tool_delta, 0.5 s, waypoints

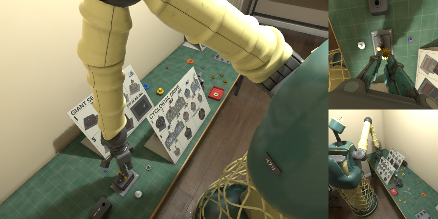R -170 764 370, 0 100 0, -55 0 83, 16. Base. Camera 880, 0 74 67, 100 1 0

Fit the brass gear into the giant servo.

R509498514500500500484 B500500500
